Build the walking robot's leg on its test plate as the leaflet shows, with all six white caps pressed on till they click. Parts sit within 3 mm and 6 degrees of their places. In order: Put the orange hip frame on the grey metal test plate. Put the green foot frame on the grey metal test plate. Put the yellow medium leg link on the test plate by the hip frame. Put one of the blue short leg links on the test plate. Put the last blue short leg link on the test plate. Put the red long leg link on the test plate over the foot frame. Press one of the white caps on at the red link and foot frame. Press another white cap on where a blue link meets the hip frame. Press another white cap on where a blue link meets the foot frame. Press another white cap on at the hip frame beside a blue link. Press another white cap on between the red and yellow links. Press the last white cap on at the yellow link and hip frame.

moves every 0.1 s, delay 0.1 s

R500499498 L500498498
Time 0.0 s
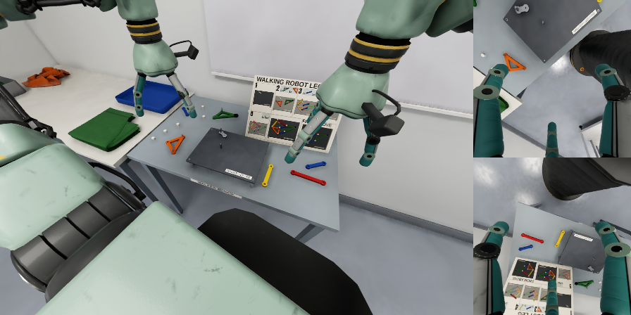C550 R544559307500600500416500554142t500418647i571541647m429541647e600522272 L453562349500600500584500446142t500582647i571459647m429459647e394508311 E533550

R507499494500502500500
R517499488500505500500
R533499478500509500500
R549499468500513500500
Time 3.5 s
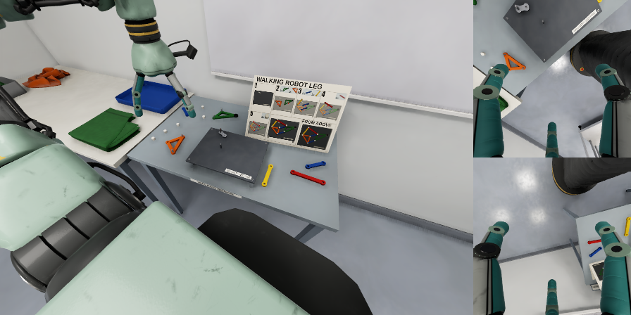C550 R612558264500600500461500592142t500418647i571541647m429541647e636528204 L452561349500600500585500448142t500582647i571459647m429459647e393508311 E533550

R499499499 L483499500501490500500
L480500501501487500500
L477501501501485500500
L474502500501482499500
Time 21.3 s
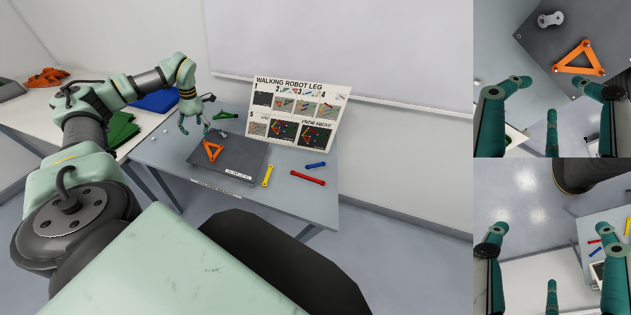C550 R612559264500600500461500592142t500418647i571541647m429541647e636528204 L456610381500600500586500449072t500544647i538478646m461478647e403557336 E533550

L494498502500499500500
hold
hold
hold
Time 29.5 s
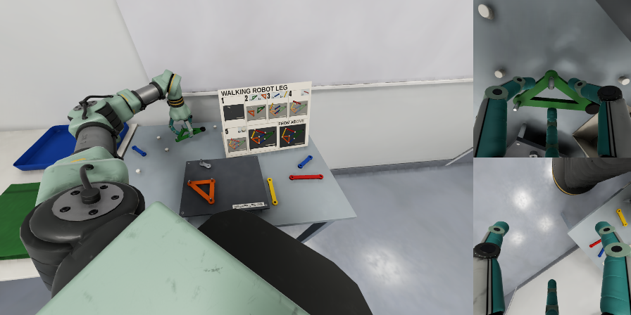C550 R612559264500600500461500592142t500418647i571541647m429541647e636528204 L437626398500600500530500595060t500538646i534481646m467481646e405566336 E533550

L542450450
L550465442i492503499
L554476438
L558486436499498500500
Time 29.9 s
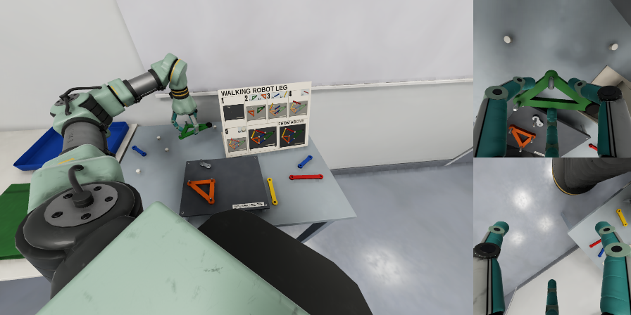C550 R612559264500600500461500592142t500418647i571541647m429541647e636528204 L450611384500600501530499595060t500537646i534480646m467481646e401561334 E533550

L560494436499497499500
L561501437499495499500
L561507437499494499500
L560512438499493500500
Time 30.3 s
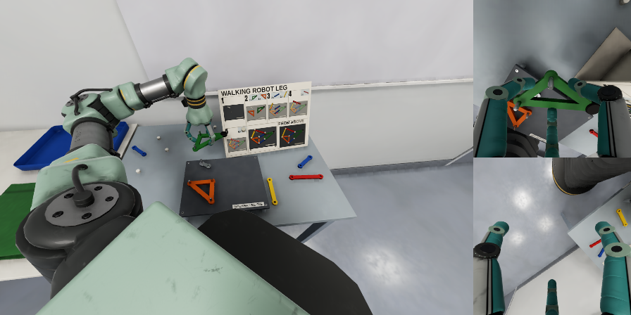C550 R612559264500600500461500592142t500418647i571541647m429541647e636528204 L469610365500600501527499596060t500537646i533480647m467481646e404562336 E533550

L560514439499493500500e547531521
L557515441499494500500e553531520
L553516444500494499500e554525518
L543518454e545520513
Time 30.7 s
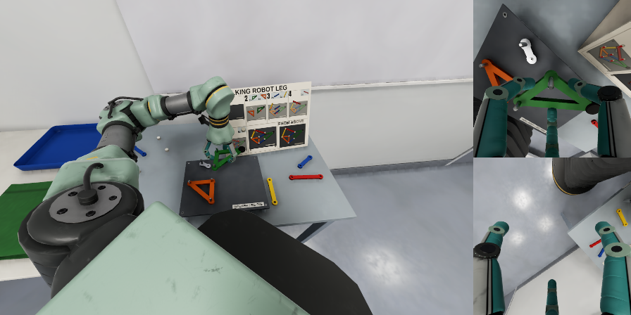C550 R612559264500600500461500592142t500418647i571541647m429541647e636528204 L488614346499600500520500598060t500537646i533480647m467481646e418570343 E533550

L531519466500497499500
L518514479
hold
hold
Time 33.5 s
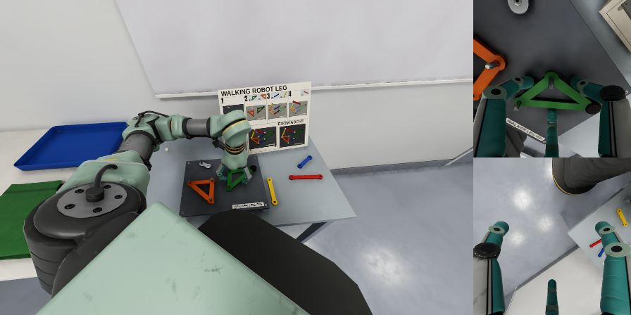C550 R612559264500600500461500592142t500418647i571541647m429541647e636528204 L498630336500600500517500599067t500542647i536479647m464479647e429582344 E533550

hold
L499493499
L500486499500501500500t500496500i496502500m504502500
L502477499501507500500t500495500
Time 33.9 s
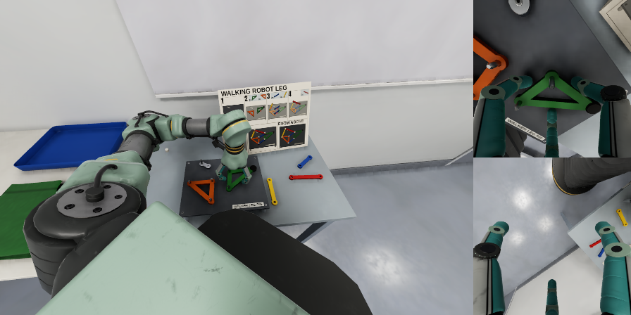C550 R612559264500600500461500592142t500418647i571541647m429541647e636528204 L497629335500600500517500599071t500543647i538478647m463478647e429582344 E533550

L505472498500514500500t500495500i496502500m504503500
L516470495500522500500t500495500i496502500m504503500
L528471492500528500500t500495500i496503500m504503500
L540477490500533500500t500495500i496503500m504502500
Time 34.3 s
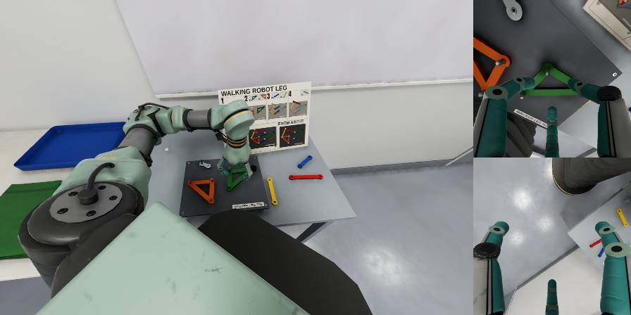C550 R612559264500600500461500592142t500418647i571541647m429541647e636528204 L500621335500600500532500595059t500536647i534481647m468482647e432577347 E533550

L547484488500535500500t500495500i495503500m505502500
L551491487500535500500t500495500i495502500m504502500
L552495486500535500500t500495500i495502500m504502500
L552499486500535500500t500495500i495502500m504503500
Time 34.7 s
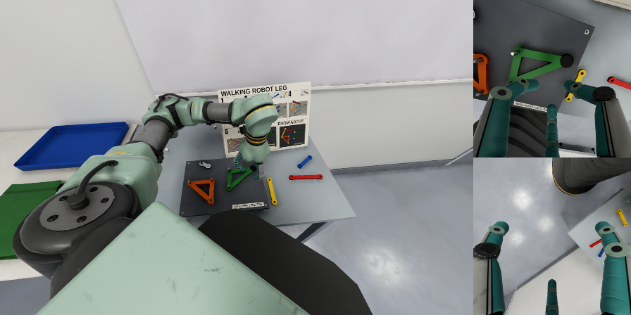C550 R612559264500600500461500592142t500418647i571541647m429541647e636528204 L515616332500600500565500576046t500530647i528484647m473484647e447571351 E533550

L550505487500535500500t500495500i496503500m504503500
L542517489500535500500t500495500i496503500m504503500
L533528491500535499500t500495500i496503500m504502500e531512495
L521535494500533499500t500495500i495503500m504502500e520517494
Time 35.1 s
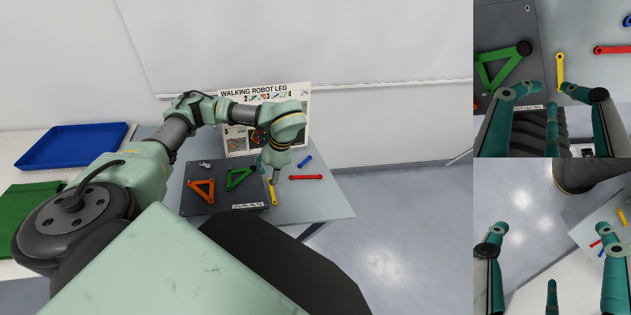C550 R612559264500600500461500592142t500418647i571541647m429541647e636528204 L530619328499600500589501546034t500523647i523487647m477487647e464569352 E533550

L511536496500531499500t500495500i495502500m505502500e510518495
L505530499501525499500t500495500i495502500m504502500e504514496
L501524499500519499500t500495500i495503500m504502500
L500514500500512499500t500495500i495503500m504503500
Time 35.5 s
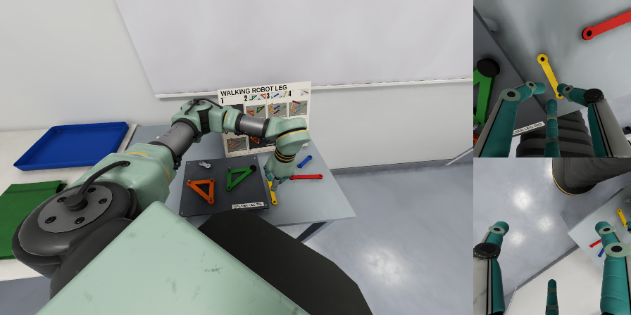C550 R612559264500600500461500592142t500418647i571541647m429541647e636528204 L535630327500600500599500515022t500517647i517490647m482490647e469573350 E533550

Lt500495500i495503500m504503500
Lt500495500i495503500m505503500
Lt500495500i495503500m505502500
Lt500495500i495503500m505503500
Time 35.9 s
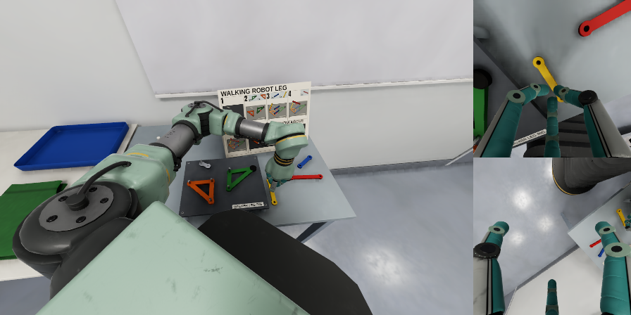C550 R612559264500600500461500592142t500418647i571541647m429541647e636528204 L535633327500600500600500508010t500510647i512493647m487493647e468575350 E533550

Lt500495500i495503500m505503500
Lt500496500i495503500m505503500
Li495503499m505503499
L498499500t500497498i496503497m504502498
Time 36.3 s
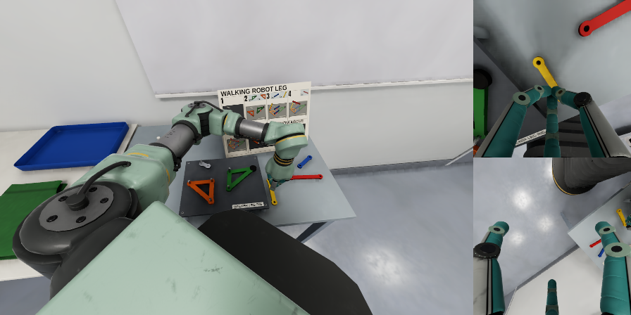C550 R612559264500600500461500592142t500418647i571541647m429541647e636528204 L535633327500600500600500508000t500506648i507495648m492495648e468575350 E533550

Lt500494497i493504496m506504496
Li493504496
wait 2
L498506500
L498512500
L498517500i494504497m505503498
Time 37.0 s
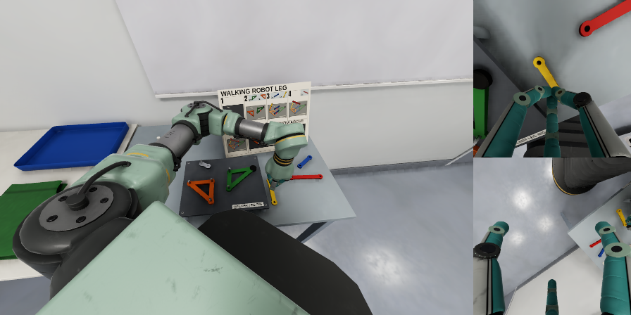C550 R612559264500600500461500592142t500418647i571541647m429541647e636528204 L535633327500600500600500508000t500506647i506495647m493496647e468576350 E533550

L498516499t500495498
L498514499m505503497
L499511499
L499508500
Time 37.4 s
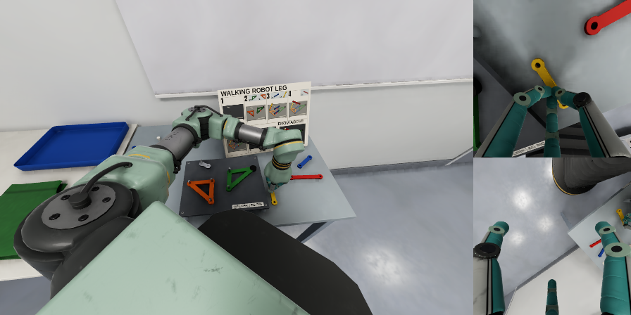C550 R612559264500600500461500592142t500418647i571541647m429541647e636528204 L534638327500600500600500508000t500506647i506495648m493495647e468579349 E533550

L499505500t500496497
L499503500i495503496
Lm505503497
L500501499i495503497
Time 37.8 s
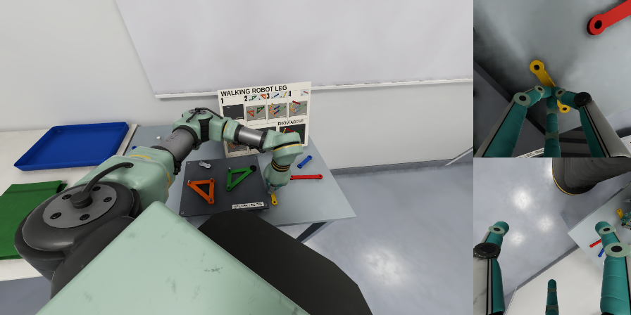C550 R612559264500600500461500592142t500418647i571541647m429541647e636528204 L535641327500600500600500508000t500506647i506495647m493495647e467580348 E533550

L502500500t500496498
L504500500
L506500500500501500500
L509500500
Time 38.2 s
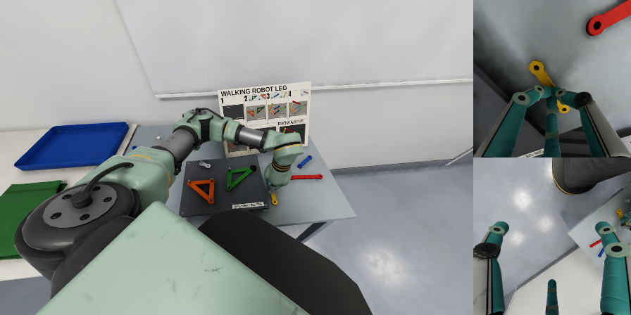C550 R612559264500600500461500592142t500418647i571541647m429541647e636528204 L535641327500600500600500508000t500506647i506495647m493495647e468580348 E533550

L510500500
L508500500
L504499500t500497498
L501496500
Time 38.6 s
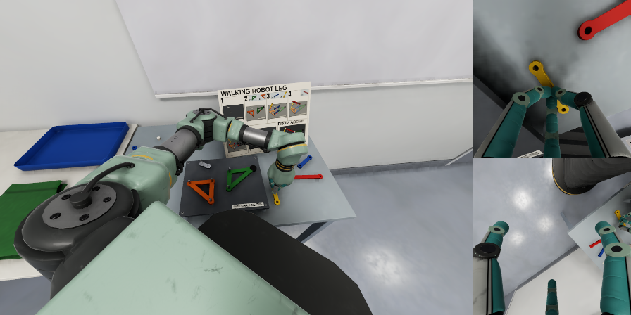C550 R612559264500600500461500592142t500418647i571541647m429541647e636528204 L538641328500600500600500507000t500506647i506495647m493495647e471580348 E533550

L500491500i496503498m504502498
L499487500t500503500i501499499m499499499
L499485500t500513500i510494500m491494500
L499485500t500519500i516491500m485491500
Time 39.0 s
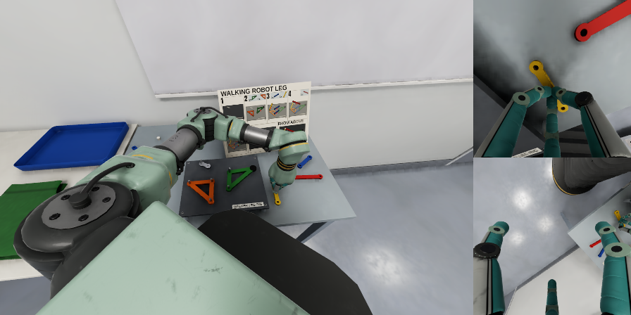C550 R612559264500600500461500592142t500418647i571541647m429541647e636528204 L539639327500600500600500507000t500507646i507495647m492495647e472579348 E533550

L499487499t500516500
L499490499
hold
Li501500500m499500500
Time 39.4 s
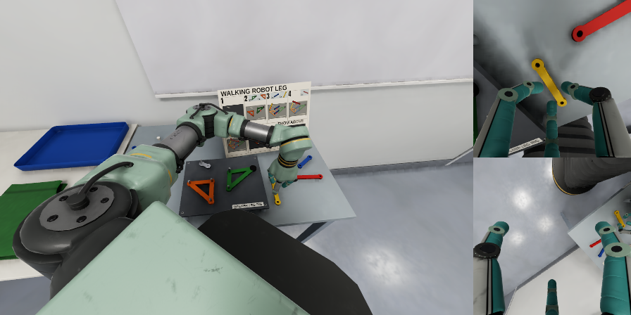C550 R612559264500600500461500592142t500418647i571541647m429541647e636528204 L539635328500600500600500507034t500526646i521487647m479487647e472576349 E533550

hold
Lt500499500
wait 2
L494497499
L491497499500501500500
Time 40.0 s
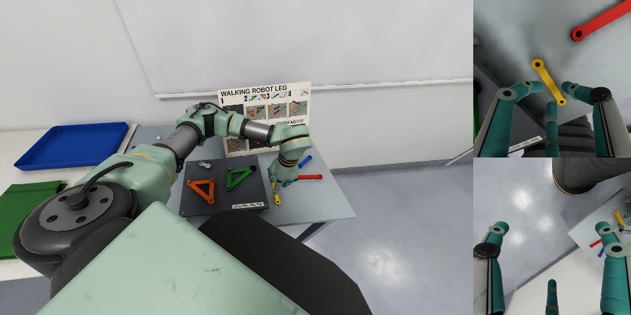C550 R612559264500600500461500592142t500418647i571541647m429541647e636528204 L539635327500600500600500507036t500526646i523486647m478487647e472576349 E533550

L491499499
L494503499
L497510499
L498516500
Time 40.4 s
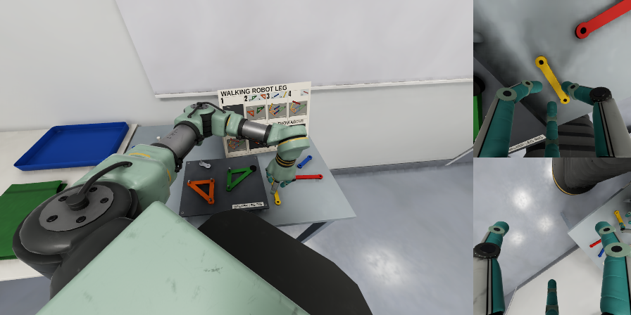C550 R612559264500600500461500592142t500418647i571541647m429541647e636528204 L537635327500600500600500506036t500526646i523486647m478487647e470576349 E533550

L499519500
L499518499t500497500i497502500m503502500
L499514499t500497499i496503498m504503498
L499510500t500498500i498502500m502502500
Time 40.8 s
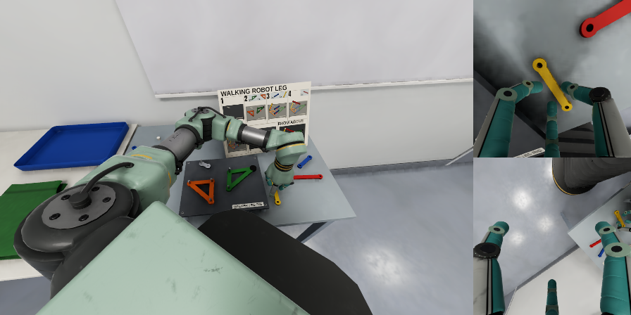C550 R612559264500600500461500592142t500418647i571541647m429541647e636528204 L537641327500600500600500506033t500524646i521487647m479488647e470579348 E533550

L499506500t500498500i496502499m503502499
L498504500t500499501i500500501m500500501
L499502499t500498499i496502499m503502499
Lt500501500i501499500m499499500
